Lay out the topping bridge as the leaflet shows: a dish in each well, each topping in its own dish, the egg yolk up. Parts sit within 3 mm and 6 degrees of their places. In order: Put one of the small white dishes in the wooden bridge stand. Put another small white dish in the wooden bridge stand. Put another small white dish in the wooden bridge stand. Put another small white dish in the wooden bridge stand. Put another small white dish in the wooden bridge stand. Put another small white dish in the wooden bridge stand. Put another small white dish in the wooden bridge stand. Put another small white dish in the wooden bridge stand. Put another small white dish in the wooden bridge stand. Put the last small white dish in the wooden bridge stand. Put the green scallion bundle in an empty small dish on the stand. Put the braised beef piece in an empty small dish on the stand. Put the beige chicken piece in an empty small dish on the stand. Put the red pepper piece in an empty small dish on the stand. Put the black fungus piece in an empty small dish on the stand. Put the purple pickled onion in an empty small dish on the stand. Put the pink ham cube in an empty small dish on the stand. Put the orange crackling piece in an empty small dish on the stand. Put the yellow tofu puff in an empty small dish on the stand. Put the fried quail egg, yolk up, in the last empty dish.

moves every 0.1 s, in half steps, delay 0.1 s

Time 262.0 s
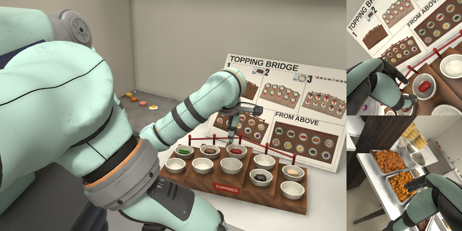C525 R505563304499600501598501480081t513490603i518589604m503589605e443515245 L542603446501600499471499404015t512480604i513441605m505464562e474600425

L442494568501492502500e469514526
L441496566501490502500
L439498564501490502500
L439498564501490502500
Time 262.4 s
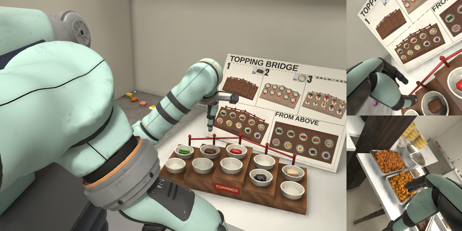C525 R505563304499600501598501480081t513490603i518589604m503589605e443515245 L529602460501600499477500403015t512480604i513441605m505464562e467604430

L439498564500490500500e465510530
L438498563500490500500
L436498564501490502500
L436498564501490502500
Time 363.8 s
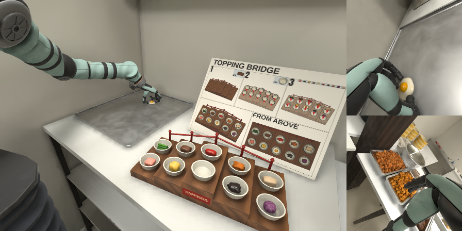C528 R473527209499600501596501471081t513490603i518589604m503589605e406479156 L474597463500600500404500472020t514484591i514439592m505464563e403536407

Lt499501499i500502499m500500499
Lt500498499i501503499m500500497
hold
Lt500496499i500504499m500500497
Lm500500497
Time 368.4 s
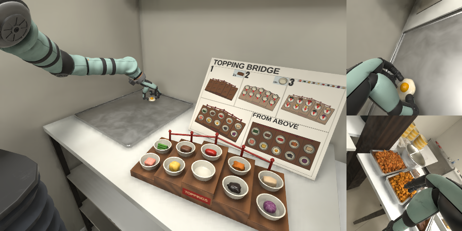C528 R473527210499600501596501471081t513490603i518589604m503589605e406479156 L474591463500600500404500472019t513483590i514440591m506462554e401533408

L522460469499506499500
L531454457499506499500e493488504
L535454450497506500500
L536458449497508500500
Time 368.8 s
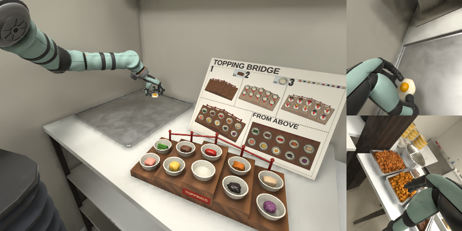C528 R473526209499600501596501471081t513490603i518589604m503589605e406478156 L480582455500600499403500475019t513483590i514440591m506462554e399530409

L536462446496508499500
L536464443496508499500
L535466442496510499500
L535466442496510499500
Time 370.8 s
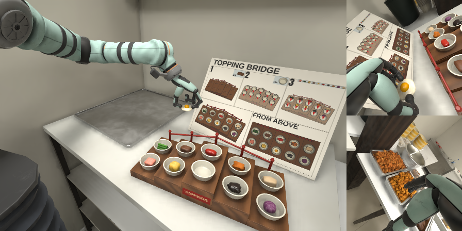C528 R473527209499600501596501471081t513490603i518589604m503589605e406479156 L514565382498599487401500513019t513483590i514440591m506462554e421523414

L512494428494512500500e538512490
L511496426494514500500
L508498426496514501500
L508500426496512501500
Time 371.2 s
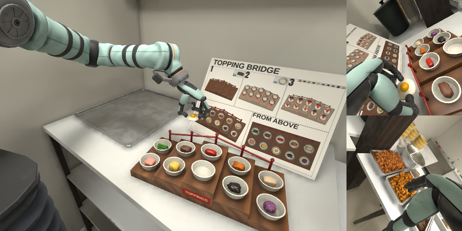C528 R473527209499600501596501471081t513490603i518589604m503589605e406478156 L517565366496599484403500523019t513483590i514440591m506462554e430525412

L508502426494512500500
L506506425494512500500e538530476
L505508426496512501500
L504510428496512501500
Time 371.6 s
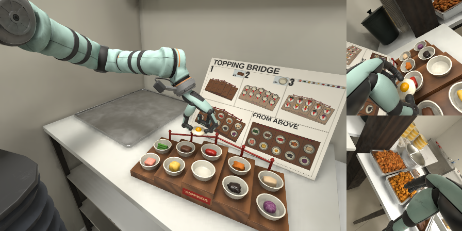C528 R473527209499600501596501471081t513490603i518589604m503589605e406478156 L519567349493598482405500532019t513483590i514440591m506462554e439529408

L502512429494512500500
L501514431494512500500
L498516442496510501500
L498516456497508500500
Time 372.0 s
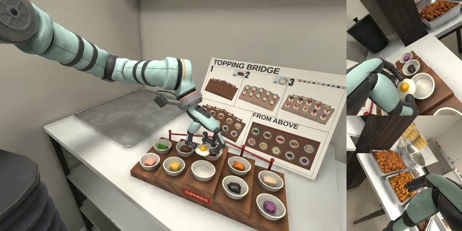C528 R473527209499600501596501471081t513490603i518589604m503589605e406478156 L520571334490597479409500540019t513483590i514440591m506462554e447535402

L498514473
L497512489e498518487
hold
hold
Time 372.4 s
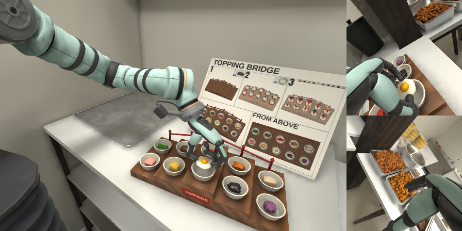C528 R473527209499600501596501471081t513490603i518589604m503589605e406478156 L520574328490597479410500543019t513483590i514440591m506462554e449540398

L499498501
hold
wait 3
L496498501
hold
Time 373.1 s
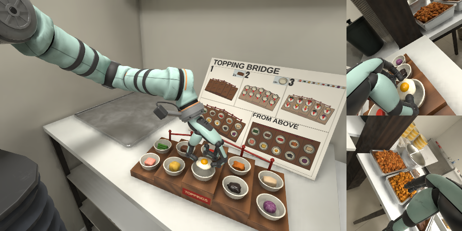C528 R473527209499600501596501471081t513490603i518589604m503589605e406479156 L520575329490597479410500543019t513483590i514440591m506462554e449540397

hold
hold
L499500501496500501500
L499504501494498503500
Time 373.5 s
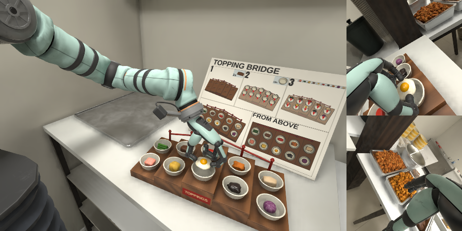C528 R473527209499600501596501471081t513490603i518589604m503589605e406478156 L520575329490597478410500543019t513483590i514440591m506462554e449540398

L499506499493498504500
L500508500492498503500
L499508501493498501500
L497506500
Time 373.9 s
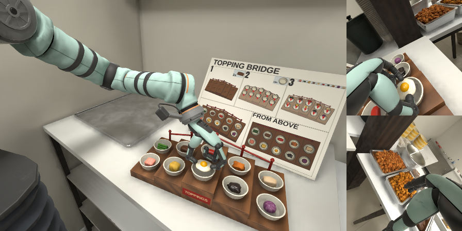C528 R473527209499600501596501471081t513490603i518589604m503589605e406478156 L520577329488595473409500541019t513483590i514440591m506462554e448541397

L497504500
hold
hold
L497498500
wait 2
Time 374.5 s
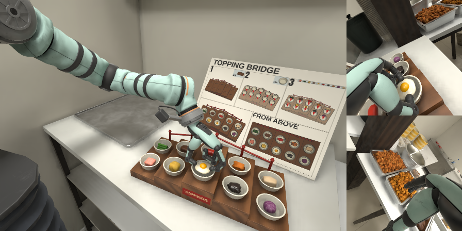C528 R473527209499600501596501471081t513490603i518589604m503589605e406478156 L520578329487595472409500541019t513483590i514440591m506462554e447542397

L500498500
hold
L499498499
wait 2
Lt500499500i500504499
Li500501500
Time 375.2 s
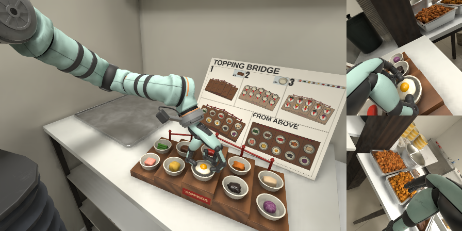C528 R473527209499600501596501471081t513490603i518589604m503589605e406479156 L520579328487595472409500541019t513483590i514440591m506462554e447542397

Lt500501500i500499500
Lt500502500i500498500
Lt500503500i500498500
Lt500503500i500496500
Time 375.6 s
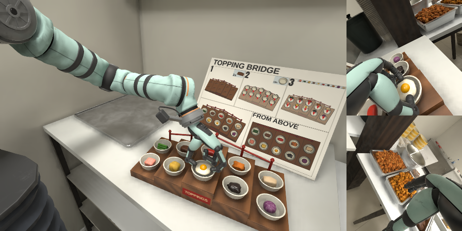C528 R473527209499600501596501471081t513490603i518589604m503589605e406479156 L520579328487595472409500541021t513484591i514439592m506462554e447542397

Lt499504500i499495500m500500502
hold
Lt498504500
Lt499503500
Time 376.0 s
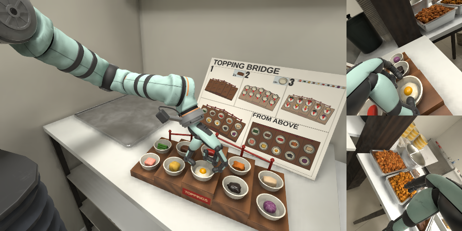C528 R473527209499600501596501471081t513490603i518589604m503589605e406478156 L520578328487595472409500541027t513487591i513434591m506462556e447542397

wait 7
Lt500501500
hold
Lt501500499
hold
L499496501
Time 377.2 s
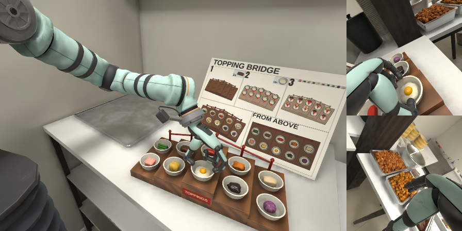C528 R473527209499600501596501471081t513490603i518589604m503589605e406479156 L520579328487595472409500541029t513489590i513434591m506462556e447542397

L499488501
L499478499t500499500m500501501
L499468499m500501504
L497460500
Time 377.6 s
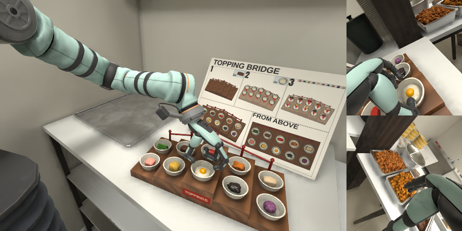C528 R473527209499600501596501471081t513490603i518589604m503589605e406479156 L520576328487595472409500541027t513488590i513433592m506463557e448541397

L497456500m500500504
L497466500
L499484501m500500502
hold
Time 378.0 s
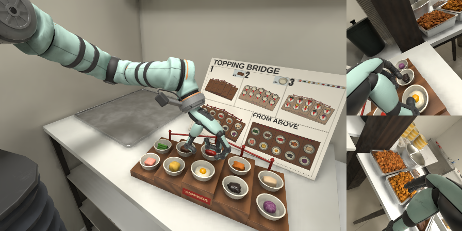C528 R473527209499600501596501471081t513490603i518589604m503589605e406478156 L520568329488595472409500541027t513488590i513433592m506463561e450537400

hold
L497490509t500503501i500497500e497500500
L497484517503498500500t500509507i500491507
L495480531504498499500t500512511i500486513
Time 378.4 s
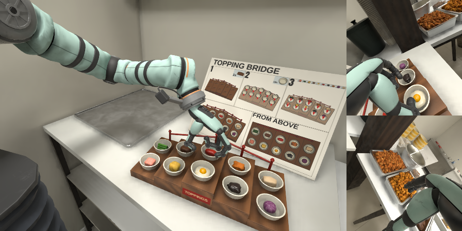C528 R473527209499600501596501471081t513490603i518589604m503589605e406478156 L520567330488595472409500541029t513489591i513432592m506464562e449536400

L492478545504498499500t500515512i500484511
L489474562504498499500t500515507i500487505
L487472577506496497500
L487476582507496496500e456468533
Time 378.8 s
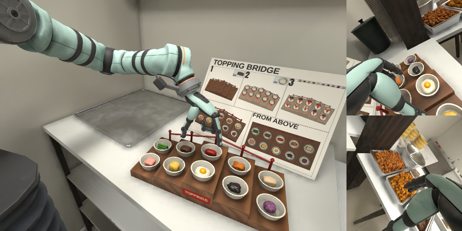C528 R473527209499600501596501471081t513490603i518589604m503589605e406478156 L518562342489596475408500539057t513508604i513412604m506464562e445530406

L485480581508498497500
L484486579507496499500
L484490579508496497500
L481494582508496497500e452490512
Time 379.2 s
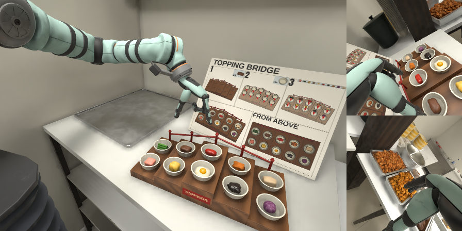C528 R473527209499600501596501471081t513490603i518589604m503589605e406479156 L515559360493598480407500536059t513510603i513413604m506464562e434523412

L480498584508496497500
L480498584508496497500
L477498584510496498500
L474500581508496500500
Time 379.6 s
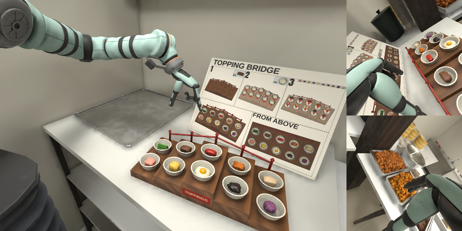C528 R473527209499600501596501471081t513490603i518589604m503589605e406479156 L511559379496599486406501534059t513510603i513413604m506464562e423521415

L474500581507496499500e459506499
L472504579508496497500
L471506578508496497500
L471508578510496498500
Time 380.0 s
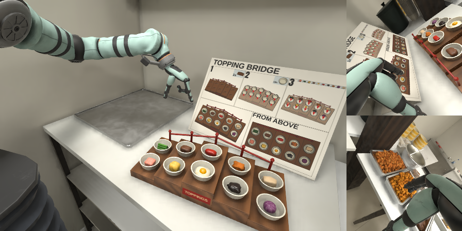C528 R473527209499600501596501471081t513490603i518589604m503589605e406479156 L506560397498600491405501531059t513510603i513413604m506464562e414522415

L470512577508496500500
L465514575507496499500
L465514572507496499500
L469514563507496499500
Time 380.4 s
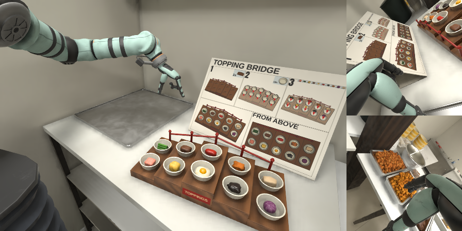C528 R473527209499600501596501471081t513490603i518589604m503589605e406479156 L499563415499600496404500528059t513510603i513413604m506464562e407523414

L475514551
L482510536504498499500
L487506521
L492500511
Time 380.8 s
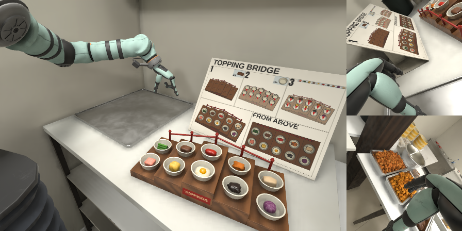C528 R473527209499600501596501471081t513490603i518589604m503589605e406479156 L494566425500600499404501527059t513510603i513413604m506464562e403525412

hold
hold
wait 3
L500496497
hold
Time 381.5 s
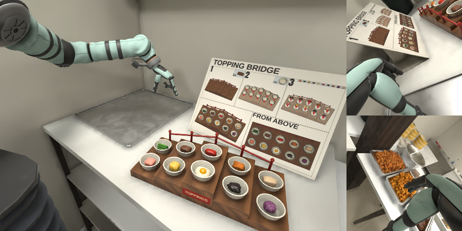C528 R473527209499600501596501471081t513490603i518589604m503589605e406479156 L494567426500600500404500527059t513510603i513413604m506464562e403525412

hold
hold
hold
hold
